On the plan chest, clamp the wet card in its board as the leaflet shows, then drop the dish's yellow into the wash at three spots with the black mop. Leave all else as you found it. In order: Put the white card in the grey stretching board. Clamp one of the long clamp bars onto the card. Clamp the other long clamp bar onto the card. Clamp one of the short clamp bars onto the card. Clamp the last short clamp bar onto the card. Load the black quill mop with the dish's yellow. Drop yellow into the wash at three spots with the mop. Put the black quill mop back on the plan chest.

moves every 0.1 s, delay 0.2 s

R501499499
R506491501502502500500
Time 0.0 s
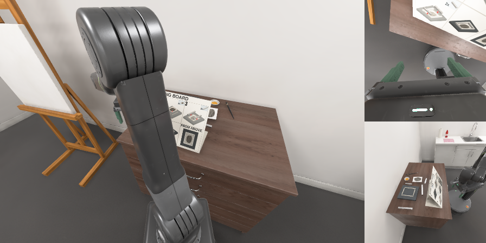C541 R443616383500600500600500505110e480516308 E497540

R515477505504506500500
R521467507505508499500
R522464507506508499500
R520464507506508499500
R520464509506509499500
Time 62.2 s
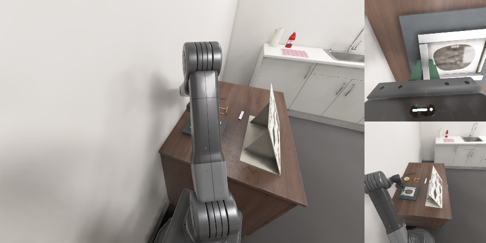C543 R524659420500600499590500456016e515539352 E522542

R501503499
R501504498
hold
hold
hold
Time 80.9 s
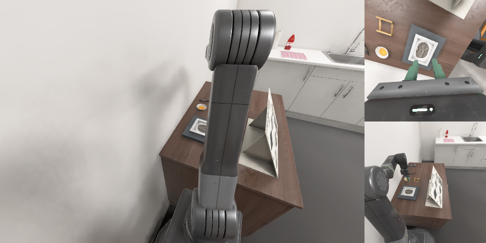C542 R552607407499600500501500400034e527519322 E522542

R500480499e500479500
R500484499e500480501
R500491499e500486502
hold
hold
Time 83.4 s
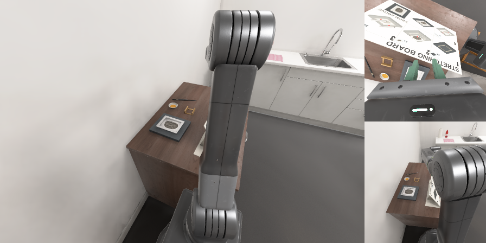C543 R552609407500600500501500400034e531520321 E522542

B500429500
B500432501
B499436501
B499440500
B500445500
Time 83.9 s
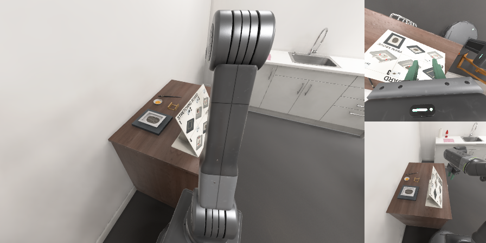C542 R552609407499600500501500400034e530520321 E522542

B500450500
B499455500
B499462500
B500469500
B500476500
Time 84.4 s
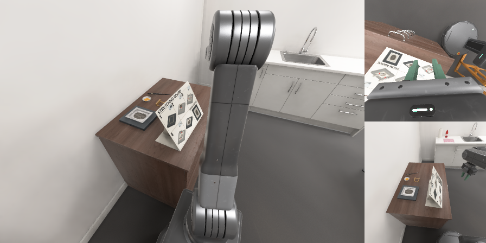C542 R552609407499600500501500400034e527520323 E522542

B500484500
B500492500
B501497501
B502496504
B504492509
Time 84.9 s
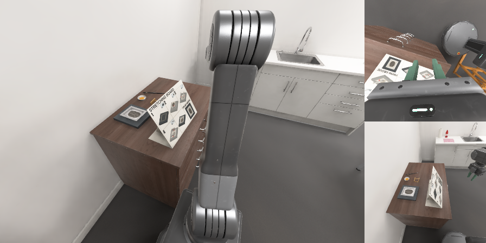C542 R552608407499600500501500400034e526520323 E522542

B507488513
B509484517
B512481522
B514477526
B516473530
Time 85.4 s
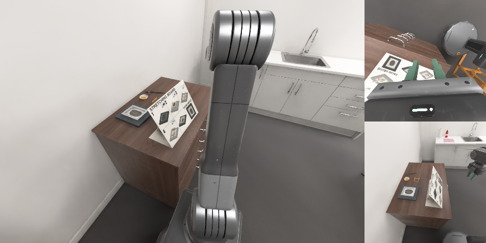C543 R552608407500600500501500400034e528520323 E522542

B518469534
B521466538
B523463542
B525460545
B527456549
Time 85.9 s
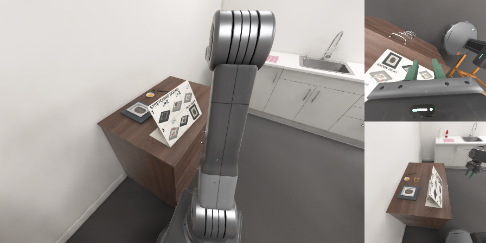C542 R552608407500600500501500400034e529520323 E522542

B529453552
B531451555
B533449558
B534447561
B535445563
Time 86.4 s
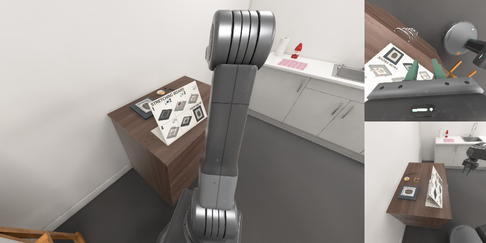C542 R552608407500600500501500400034e527520323 E522542

B537443565
B538441567
B539439569
B540438570
B541438571
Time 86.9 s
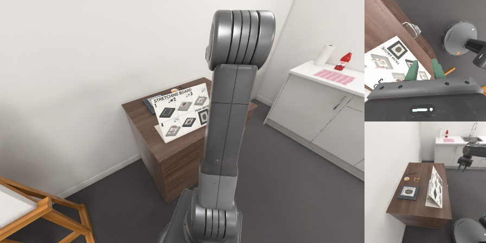C542 R552608407500600500501500400034e530520323 E522542

B541437572
B542436573
B542436573
B542437573
B541437572
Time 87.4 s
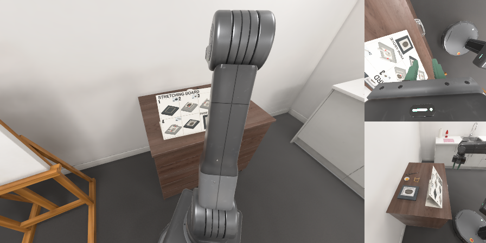C542 R552608407500600500501500400034e527520323 E522542

B541437572
B541437571
B540438570
B539440569
B538441567
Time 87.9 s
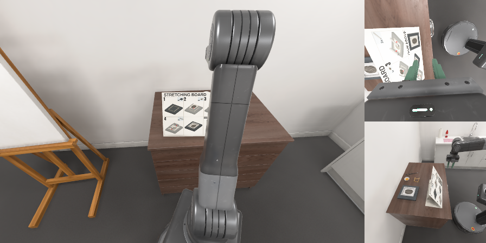C542 R552608407500600500501500400034e529520324 E522542

B537443565
B536444563
B535446561
B533449558
B531452555
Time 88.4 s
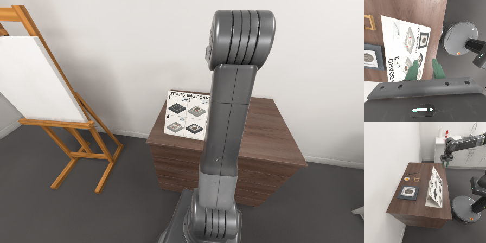C542 R552608407500600500501500400034e527520323 E522542

B529454552
B527456549
B525459546
B523463542
B521466538
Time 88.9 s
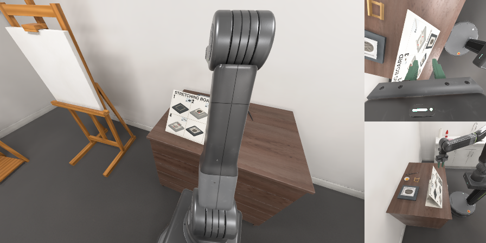C542 R552608407499600500501500400034e528520323 E522542

B518469534
B516473530
B514477526
B512481522
B509484518
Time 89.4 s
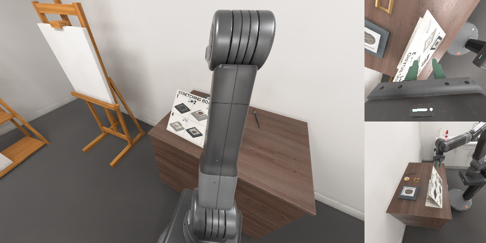C542 R552608407499600500501500400034e527520323 E522542

B507488513
B504492509
B502496504
hold
hold
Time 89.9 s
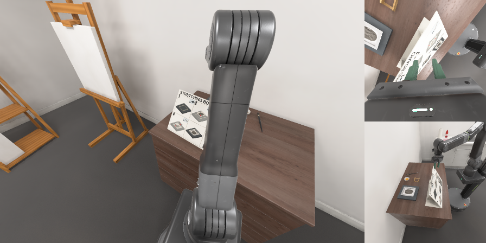C543 R552609407499600500501500400034e527520322 E522542

hold
B503494503
B508482508
B515468514
B520459517
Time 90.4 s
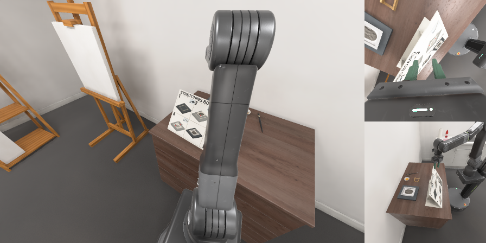C542 R552608407500600500501500400034e530520323 E522542

B520457518
B517464516
B511477510
hold
hold
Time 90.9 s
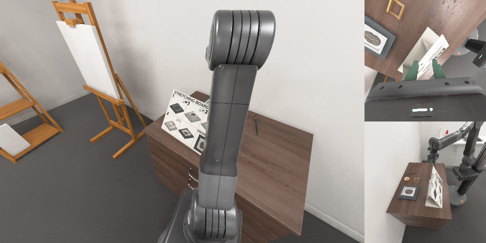C542 R552609407499600500501500400034e526520323 E522542

hold
hold
hold
hold
hold
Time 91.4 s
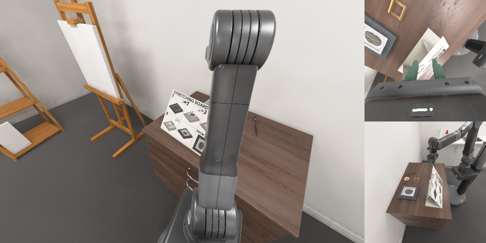C542 R552608407500600500501500400034e527520323 E522542

R506501501500507501500
R513503503501514501500
R517504504501517501500
R516503504501517501500
R515503504501516501500
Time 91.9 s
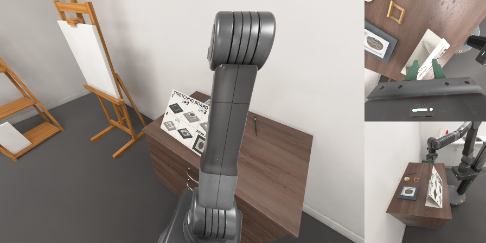C542 R555609408499600500491500400034e528521324 E522542

R515503504501516501500
R515503504501517501500
R515504504501517502500
R515504504501516502500
R516504504501516501500
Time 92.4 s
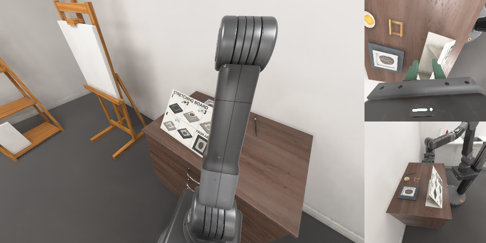C543 R563611410497600502460501408034e532523328 E522542

R516504504501516501500
R515503504501517501500
R515503504501517501500
R515503503501516501500
R515504503501516501500
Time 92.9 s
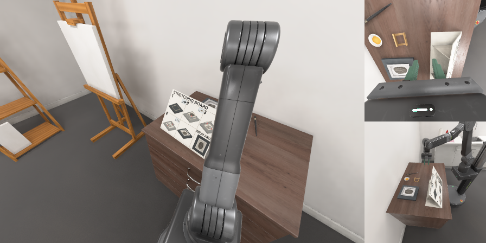C543 R572614413495600506432501427034e537525332 E522542

R516504504501517501500
R516504504501517501500
R517505504502516501500
R522511506505515501500
R527519508509513501500
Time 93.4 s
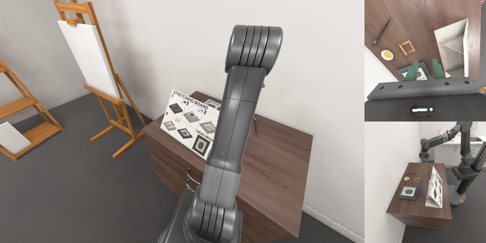C543 R580616416495600508414500449034e540527334 E522542

R530524510510513501500
R531523510510513501500
R531523510511513501500
R531522511511513501500
R530522511510513501500
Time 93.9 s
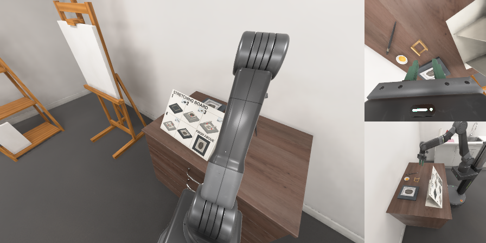C543 R596628421497597525403503475034e550532338 E522542

R530521510510513501500
R530522510511513500500
R530522510511513500500
R530522510511513501500
R530521510510513501500
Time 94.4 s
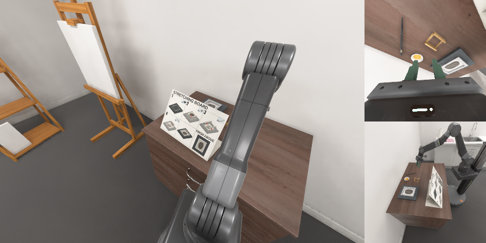C543 R611639426503591541400504498034e557537342 E522542

R530521509510513501500
R528522509511512500503
R523523509511509499500
R516524510511505498500
R513525510511503497500
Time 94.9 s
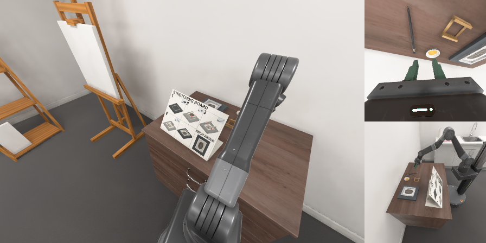C543 R629652432514581558403500524034e568548348 E522542

R514525510511503496494
R514524510511503496500
R514524510511503497493
R513524509511502497500
R512522508510502497500
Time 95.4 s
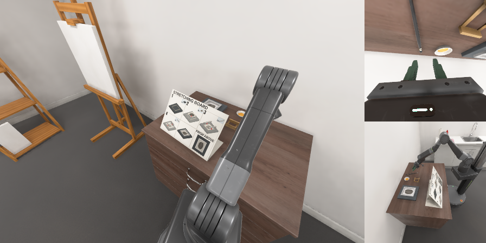C543 R636665437522568570404500529037e575557351 E522542

R508512504507501498500
R502503501
hold
hold
hold
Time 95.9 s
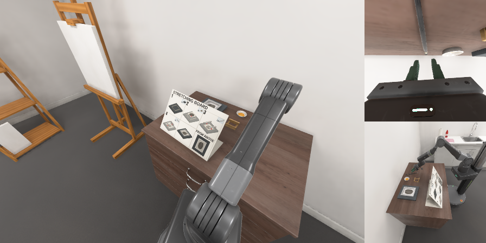C543 R642674441527557578405500532030e584567352 E522542

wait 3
R498498500
hold
R498499500
hold
hold
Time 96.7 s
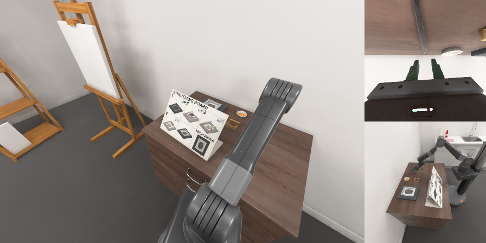C543 R641674441526557578405500532030e584567352 E522542

R499509500500500500503
R500519501500500500496
R500524501
R500521500
R499512499500500500506
hold
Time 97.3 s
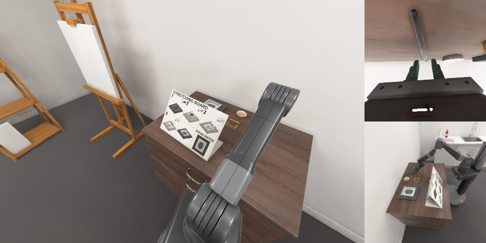C543 R641683442526557578405500532026e587574354 E522542

hold
R499499499
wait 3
R499500499
R499502499
R500503499
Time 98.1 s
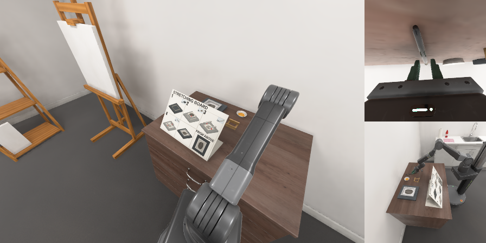C543 R642684441526557578405500532026e587575354 E522542

R499503499
R499502499
R499502499
R499502499
hold
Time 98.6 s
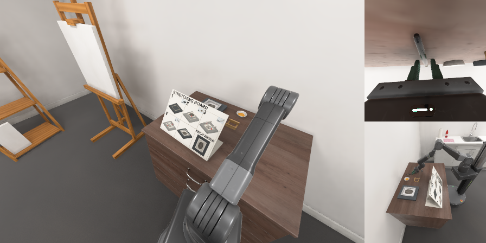C543 R642686441526557578405500532026e588576354 E522542

R499499499
hold
hold
hold
hold
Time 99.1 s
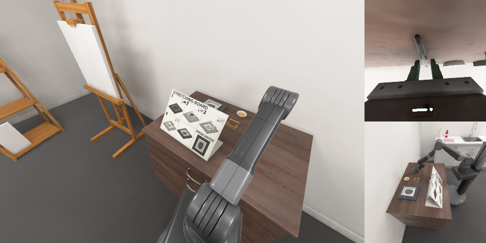C543 R642686441526557578405500532026e588576354 E522542

hold
R498499499500500500474
hold
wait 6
R499495499
R499490499499500500500
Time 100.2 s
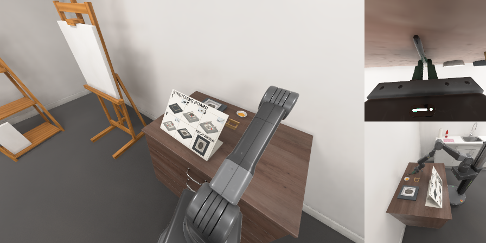C543 R641686441526557578405500532010e588576354 E522542

R498481499496499501500
R498474499494498501500
R498480499495499501500
hold
hold
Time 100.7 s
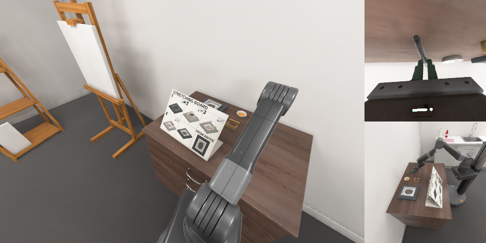C543 R641679441524561575405500530010e584570354 E522542

hold
R493492500494497501500
R487485501488494501500
R485480504485493501500
R486481505484494502500
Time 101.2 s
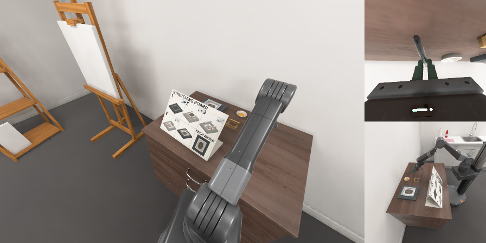C543 R640677441522566572404500529010e581568355 E522542

R487481506484494502500
R486482507484494501500
R486483508484493501500
R486483509484493502500
R487484509485493502500
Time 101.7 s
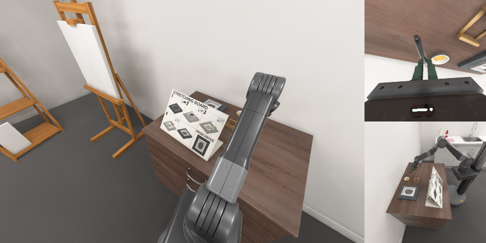C543 R633666445510586550401503515010e572565360 E522542

R487484510485493502500
R486486511485494502500
R487488511486494502500
R492497506491496502500
R497506501
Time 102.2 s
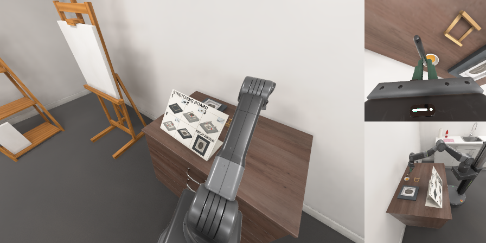C543 R626658451502597525400502502010e569576368 E522542

R499510499500500500500
R499510499
R499507499
hold
hold
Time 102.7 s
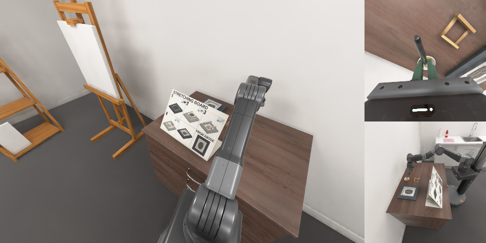C543 R625661452500598519400501499010e569580369 E522542

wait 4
R500499499
hold
hold
hold
R499500499
R500502499
R500505499
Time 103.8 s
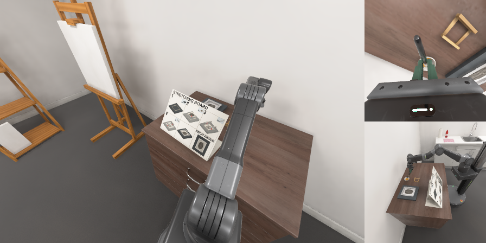C543 R625662451500598520400501499010e569580369 E522542

R499505499
R499504499
R499504499
R499504499
R499503499
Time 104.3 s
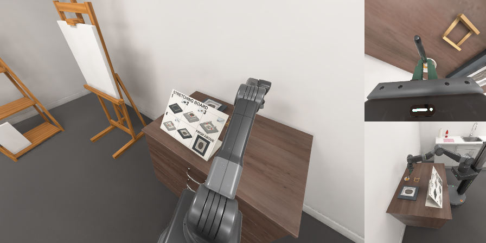C543 R625665451500598520400501499010e569581370 E522542

R499503499
hold
R499499499
hold
hold
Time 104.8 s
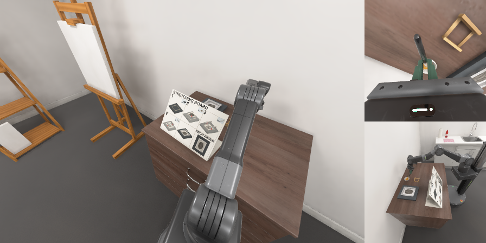C543 R625667451500598520400501499010e569582370 E522542

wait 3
R500491498
R499483498
R494478500500499500500
R489478503
R487478505499499500500
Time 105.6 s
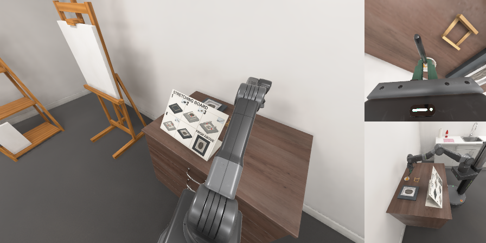C543 R624661451500598520400501499010e568579369 E522542

R486478505499499501500
R479485508500497501500
R472494511501495500500
R468499513500494500500
R467498514500494500500
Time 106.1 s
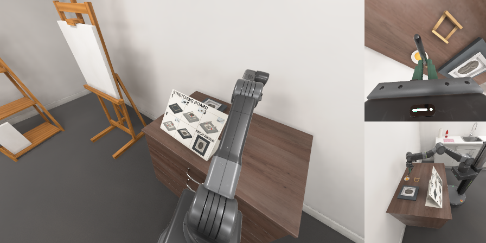C543 R614653456499598519400500494010e563575370 E522542

R468498513501495500500
R468497512501495500500
R468497512501495500500
R467498513501494500500
R467498514500494500500
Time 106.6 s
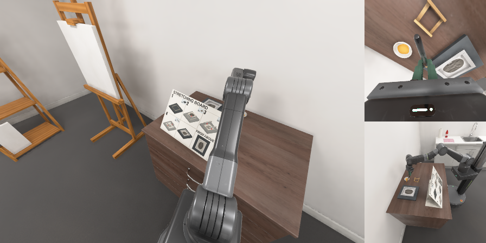C543 R599652463497598519401500485010e556574372 E522542

R468498514500495501500
R469499514501495501500
R472500513501495500500
R479504510
R486508506500499500500
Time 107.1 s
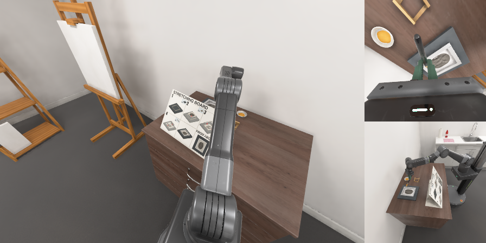C543 R581652472495598520403500474010e547577377 E522542

R491510505
R492509505
R495506502
R498501500
hold
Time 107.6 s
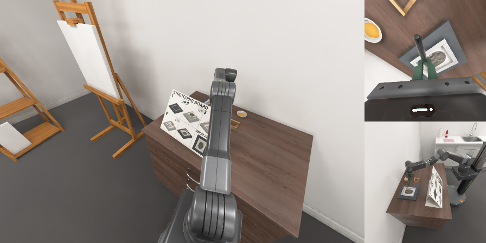C543 R576657475495598520404500473010e544581379 E522542

hold
hold
hold
R500499498
R501499498
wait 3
